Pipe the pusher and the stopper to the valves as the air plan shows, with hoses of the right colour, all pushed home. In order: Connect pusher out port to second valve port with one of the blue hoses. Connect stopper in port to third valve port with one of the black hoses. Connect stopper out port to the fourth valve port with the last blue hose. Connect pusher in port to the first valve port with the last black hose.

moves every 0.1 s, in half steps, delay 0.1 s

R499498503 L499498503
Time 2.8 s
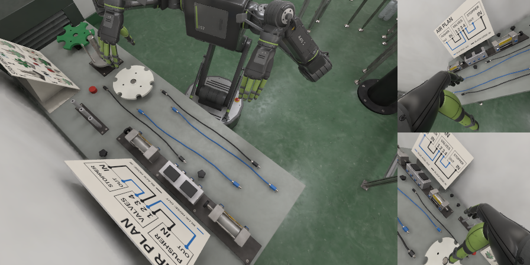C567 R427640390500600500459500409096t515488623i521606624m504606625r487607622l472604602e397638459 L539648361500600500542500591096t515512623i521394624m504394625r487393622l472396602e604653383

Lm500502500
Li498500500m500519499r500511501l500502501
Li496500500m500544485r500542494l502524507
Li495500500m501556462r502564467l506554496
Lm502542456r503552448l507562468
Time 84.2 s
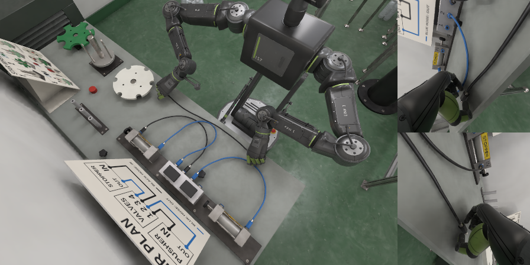C567 R446722403457583534438500421014t518526607i517568608m506543574r490540566l479539559e464667479 L561722312540584463568500573014t517474606i517432607m506457574r490460566l479461560e617660303

R503500501 Li500500501
hold
Rt500505500i500495500 Lt500495500i500504501
Li500505500
Li501505500
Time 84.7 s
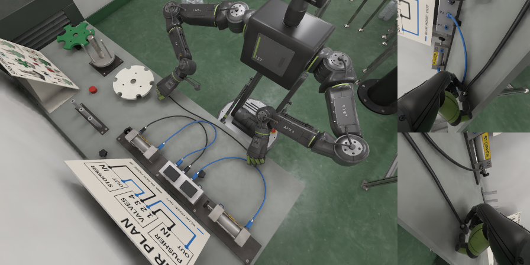C567 R447723403457584534438500421013t517527606i517567608m506543574r490540566l479539559e464667479 L561722312540584463568501573013t517473606i517433608m506457574r490460566l479461560e617661303

R503502501500500500500i500495500 Li501506500
Lt500499500
R503500503t500501500i500495500 Lt500499500i501506499
Rt500502500i500500501 Lt500503500i501506499
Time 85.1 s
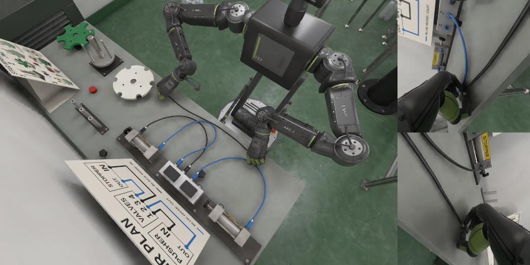C567 R446723403457584533438499421006t517531606i518562608m506543574r490540566l479539559e464667479 L561722311540584463568501573007t517469606i518437609m506457574r490460566l479461560e617661303

Rt501502498i501496498m500500499 L503500503i501506499
Rt502511494i502489494m500500497r500500497l500501498 Lt501493497i502508496m500500499r500500499l500500499
Rt503518489i504481488l501500497 L503502503t502482492i503515491m500500497r500500497l501500497
Rt503519489i504481488m501500497r500500497l501501497 Lt503476487i504519486
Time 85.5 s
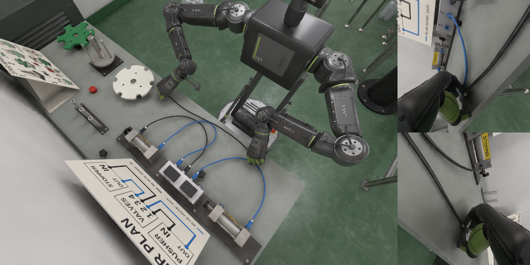C567 R447723403457584534438500421004t518533605i518560607m506543573r490540565l478539559e464667479 L561722311540584463568501574006t517470606i518441608m507457574r490460566l479461559e617660303

Rt502521489i504480489m501500497r500500497l501501498 Lt503477487i504520487m500500497r500500497
Rt502519491i504482490m500500497r500500497l501500498 Lm500500497r500500497l501500498
Rt501515493i503485492m500500497r500500497l500500498 Lm500500497l501500498
R501502502t501517491i503483490m500500497r500500497l500500498 L503500501m500500497r500500497l500500498
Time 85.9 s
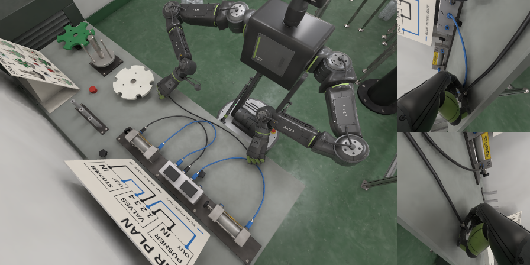C567 R447723403457584534438500421001t518534605i518559607m507543569r490540561l479540556e464667479 L560722312539584463568501573002t518466606i518441607m507457570r490460562l479461556e617661303

R500500500t501519489i504481488m500500497l500500498 Li505521486m500500497r500500497l500500498
Rt502520488i504481487m500500497r500501497l500501498
Rm500500497l500501498 Lt502478486m500500497r500499497l500499498
Rm500501498
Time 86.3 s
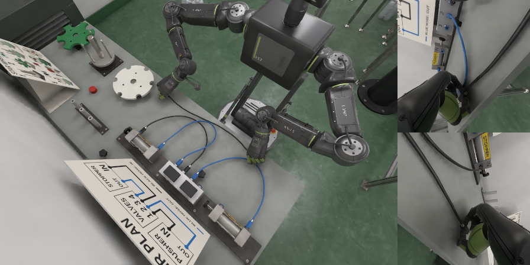C567 R447723403457584534438500421001t518535605i519559607m506543565r490541558l479541553e464667479 L561722312540584463568500573002t518465606i518441608m507457566r490460559l479461554e617660303

Rr499501499l500501499
Lm500499498r499499499l500499499
R503498501 L502498499
R503478501i504480487m500501499r500502499 L503480501
R502456499 L502460499m500499499r500498499l500499499
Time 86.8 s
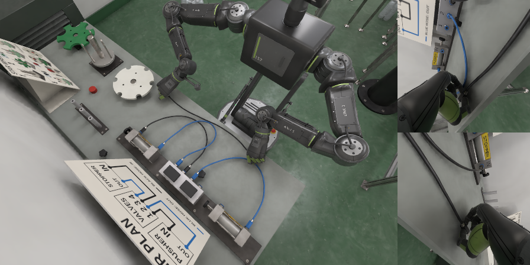C567 R447723403457584534438500421002t518535605i519559607m506544563r490542556l478542551e464667479 L560722312540584463568500573002t518465606i518441608m507456563r490459557l478459552e617660303

R501442493500498500500t501516491i503483490l500500499 L499444494500502500500t501482489i504519489
R501440482503492501500t500511494i503487493m500501499r500501498 L497440484499508498500t501486492i503515492m500499498r500499498l500499498
R499452459505482502500t500507496i502491495r500501499 L491452460498518495500t500490495i502511495r500499499
R496466436508472503500 L484468439499528492500i502511494
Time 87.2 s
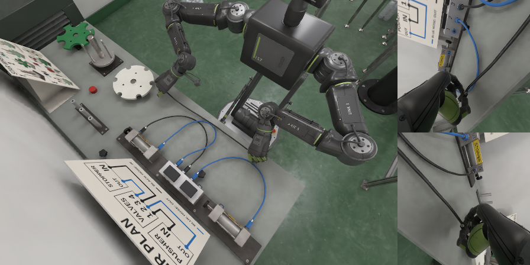C567 R446712401456583533440500420002t518535606i521559608m506545562r490543555l478542551e463664479 L560711310539583462570500571002t518465606i518441608m507455562r490457556l478458551e620655303

R499474424509468505500t501508496 L480478430499534494500t500489494i502512494m500500501l500500501e548474505
R503478418507466506500t501510495i499490494m500499501r500500501 L478480431498536495500t501486492i503514492
R506482416506464504500t501512494i501488493 L475482434498536495500t501484490i503516490r500500501
R511484416505464502500t501514492i502486492e492496444 L470486439498536496500t502482489i504518489
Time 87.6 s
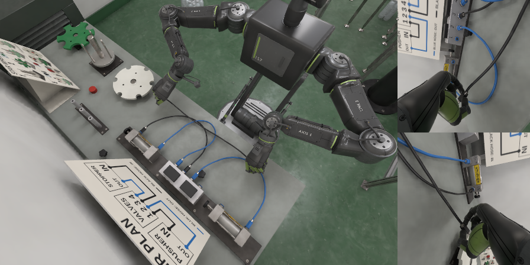C567 R446706382445580526464505407003t518534606i518559607m506545562r490544555l478542550e460664465 L554705293533580450586495550003t518466606i518441608m507455562r490457555l478458551e631649303

R514488415505466502500t502516491i503484491e494492442 L468488442499536498500t502480487i504520487
R517492416505466502500t502518490i503482489 L467492447499536498500t502478486i504521485
R521496416504464500500t503520488i503481487 L467496451501536497500
R526496416504464498500 L467498456501538497500
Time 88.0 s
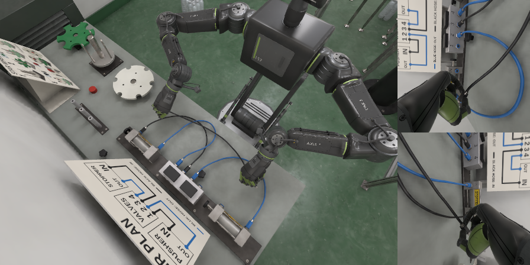C567 R448704363439578514490510401002t518534606i520559607m506545563r490544556l478542550e459663451 L546704280521579443597492525003t518466606i518441608m507455562r490457556l478458551e634649304

R530496416504464498500t503522487i504479486 L468498462503538497500
R535496416505464496500t502522487 L470498467505536498500e496490500
R540496418505466496500 L469498475505536498500e484488498
R543498419505466496500 L469498479505536498500
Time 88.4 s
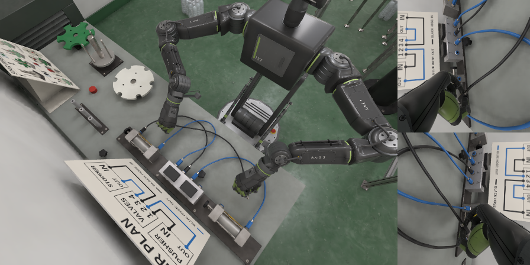C567 R455704343439579501517514402002t519534606i518558608m506545563r490544556l478542550e461663437 L538704272507581441599489497002t518466606i518441608m507455562r490457556l478458551e632647304

R546498422506466493500 L469498485507536497500
R551496422506466493500 L471498489507534497500
R556496424506466493500 L473498493507534497500
R559498427507466492500e534492425 L473498499508534494500
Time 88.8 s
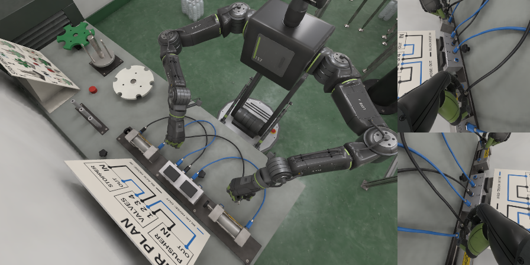C567 R466704324444582490542518411002t519534606i518558608m506545563r490544556l478542550e466662421 L531704268494584446595487470002t518466606i518441608m507455562r490457556l478458551e627647303

R565498429509466491500e542492422 L475498507508536494500
R567500435507468492500e546498427 L476500511508534494500
R552506450506470495500 L483516510506530495500
R530510469505474496500 L485530507505526498500
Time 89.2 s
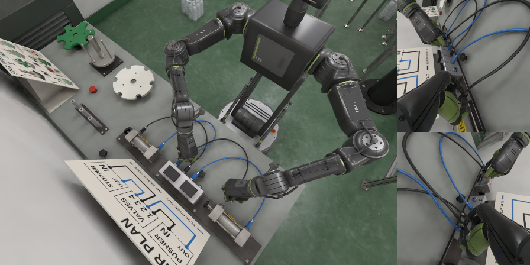C567 R479704310452586483562520424002t519534606i518558608m506545563r490544556l478542550e473661408 L526705269486587453585486449002t518466606i518441608m507455562r490457556l478458551e621650303

R511514486503482497500 L490540502504520498500
R500514496502488499500 L494536501501514497500t502482489i504518489r500500499
R498508501500494500500t501520489i504480487 L498520501t501486492i503514492m500500499l500500499
Rt500516492i503484490m500501499r499500499 Lt500490495i502511495
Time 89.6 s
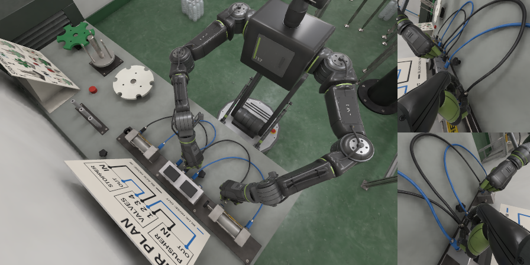C567 R482708304456588479573521435002t519534606i518558608m506545563r490544556l478542550e478663403 L523713269481589459575486436002t518466606i518441608m507455562r490457556l478458551e616656303

Rt500511495i503488493m500501498l500501499 Li502511494l501500500
Rt500510496i502489494m500500499 L502498504m500500501
Rl501500500
Rt502510495i497490494m500499501
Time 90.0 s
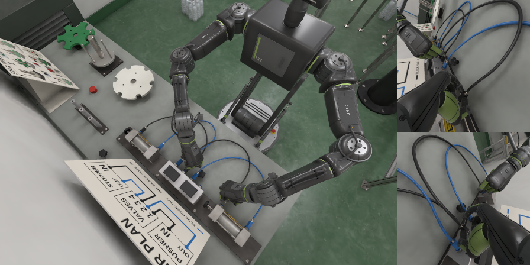C567 R482708304456587479573521435002t516534606i523558608m506546561r489544555l478543550e478663403 L523714270481589459575486435003t518466607i518441608m507455562r490457555l478458550e616657303

R498498505 L499498503
R498498505
hold
hold
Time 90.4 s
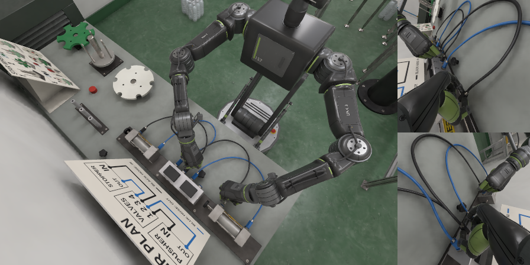C567 R482708305456587479573521435003t517534607i519558608m506545562r489544555l478542550e478663403 L523714269481589459575486435003t518466607i518441608m507455563r490457555l478458550e616657303

L496498502500504500500
L491498500502506499500
L490496498
L492496497499502498500
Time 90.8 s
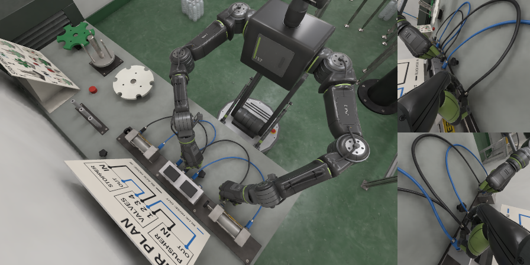C567 R482708305456587479573521435003t517534606i519558608m506545562r489544555l478542550e478663403 L522714269480589460574486434003t518466607i518441608m507455563r490457555l478458550e614657303

L497496497
R502498504500498500500 L495496498
L494496496
R499498503 L495498498
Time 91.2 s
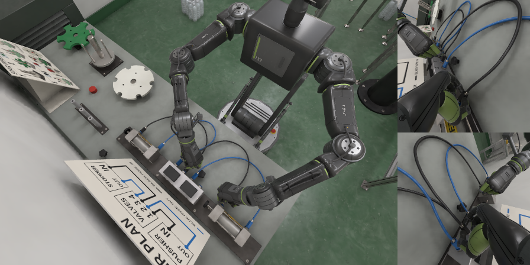C567 R482708305457587479574521436003t517534606i519558608m506545562r489544555l478542550e478663403 L521714268481589460573486433003t518466607i518442608m507455563r490457555l478458550e611658303

Lt501488494
L497496499t501486492i503513492r500500501
Lt501483491i503515491
Lt501481489i504517489
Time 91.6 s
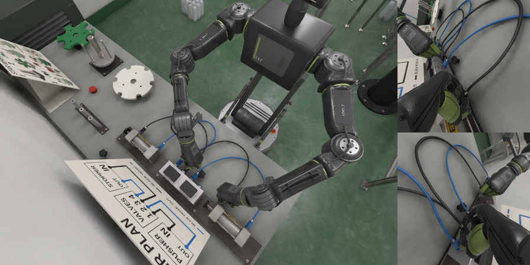C567 R482708305457587478574521436003t517534606i519558608m506545562r489544555l478542550e478663403 L520714267481589460573486433003t519466606i518442608m507455563r490457555l478458550e610658303

L499496498499500503500t501478487i504520487
L496496495495506504500t501478486i504521486
L493494490490510507500e499500503
L492494488487512510500
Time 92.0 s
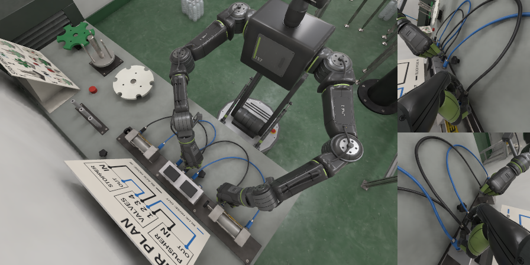C567 R482708305457587478574521436003t517534606i519558608m506545562r489544555l478542550e478663403 L520714267478588459571486431002t520466606i519442608m507455563r490457556l478458551e611658303

L489494485488514512500
L488492483488514512500
L485494481487512510500
L484494479
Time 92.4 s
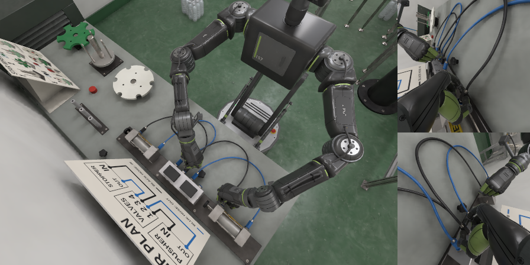C567 R482708305457587478574521436003t517534606i519558608m506545562r489544555l478542550e478663403 L519714266468583455565485425002t523465605i519442607m507455563r490457556l478458551e612660303

L481492478495500504500
L481492478
L486494482
L496496495
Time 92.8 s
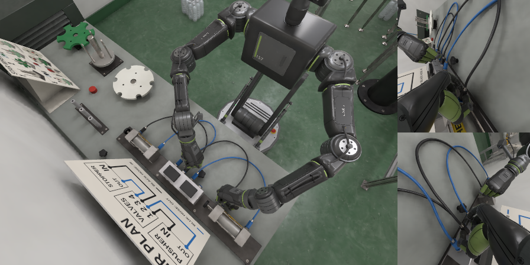C567 R483708305457587478574521436003t517534606i519558608m506545562r489544555l478542550e478663403 L517713264464581454563484424000t524463604i519441608m507455563r490457556l478458551e610661304

L504496505
L507498510
L508500514
Lt498484491i504519487r499500499
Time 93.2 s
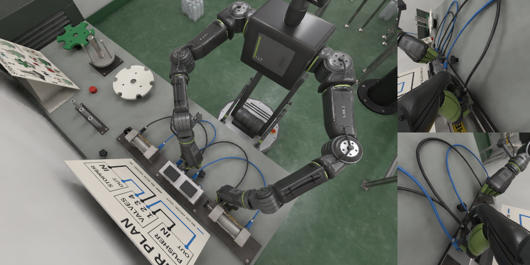C567 R482708304457588479574521436003t517534606i519558608m506545562r489544555l478542550e478663403 L518713264464580453563484424001t523463605i518441609m507455563r490457556l478458551e612661303

L506498513
Lt500482489i505520485
Lt500480487i505522484
Rt503511495r500500501l500500501 L502500510
